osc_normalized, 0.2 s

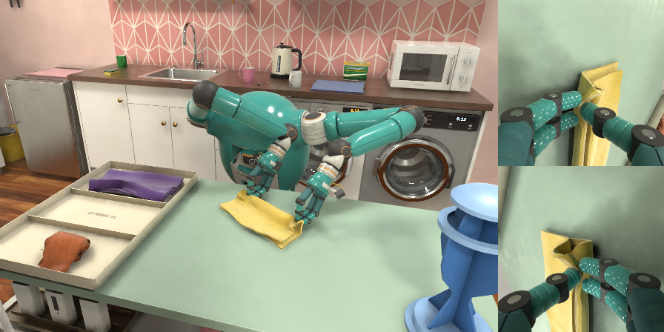R 406 72 833, 58 -36 -73, -62 38 -69, 0, tips 0 -9 144, 12 7 145, -12 8 145. L 519 252 836, 58 -37 -72, 61 -39 69, 0, tips 0 8 143, 12 -7 145, -12 -9 146. Base. Camera 1433 367 1408, -88 -26 -41, -29 96 1

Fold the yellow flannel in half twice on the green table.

[-0.048, 0.027, 0.017, 0.006, 0.005, 0.000, 0.76, 0.000, -0.106, 0.038, 0.000, 0.088, 0.025, 0.000, 0.085, 0.026, -0.043, 0.027, 0.018, 0.010, 0.010, 0.000, 0.74, 0.000, 0.103, 0.038, 0.000, -0.088, 0.026, 0.000, -0.085, 0.025, 0.000, 0.000, 0.000]
